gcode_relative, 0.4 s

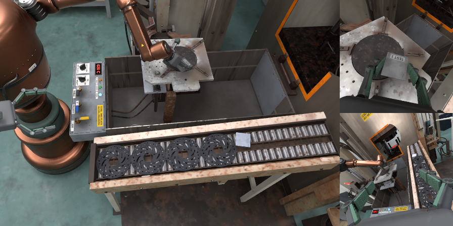R 506 -53 1210, 46 84 -27, 81 -53 -26, 138. L 655 655 968, 16 62 -77, 97 -24 1, 75. Camera 1119 -221 2081, -25 44 -86, 79 60 8

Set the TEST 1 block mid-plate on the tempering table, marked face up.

T1 G91 G1 X0.0 Y-0.1 Z0.0
T2 G91 G1 X-44.1 Y46.6 Z-2.5 A-0.3 B-0.3 C-4.8 S62.7
